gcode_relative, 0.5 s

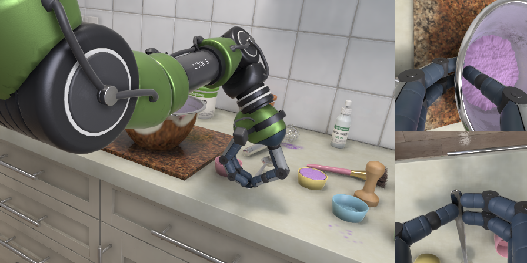R 628 -301 38, 0 0 -100, 0 100 0, 2, tips 0 -11 129, 12 8 131, -12 8 131. L 747 84 106, 44 -37 -82, -10 -92 37, 0, tips 0 10 144, 12 -5 145, -12 -6 146. Camera 101 -451 318, 84 43 -33, 48 -87 10

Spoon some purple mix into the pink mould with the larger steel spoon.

T1 G91 G1 X-3.5 Y1.3 Z27.7 A-0.3 B0.6 C4.1 S0.0
T2 G91 G1 X0.0 Y-0.1 Z0.0
